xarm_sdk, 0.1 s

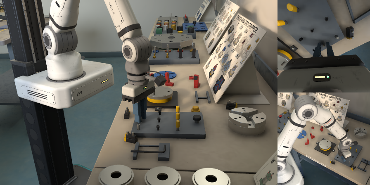R 503 -96 34, 0 0 -100, -5 -100 0, 17. Base. Camera 981 -771 468, -53 75 -39, 83 56 -5
arm.set_servo_cartesian([503.0, -96.4, 33.8, -179.9, 0.1, -2.8])
arm.set_gripper_position(134)
base.move(0.0, 0.0, 0.0)

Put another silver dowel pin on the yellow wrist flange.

arm.set_servo_cartesian([503.1, -96.5, 33.9, -179.9, 0.1, -2.8])
arm.set_gripper_position(0)
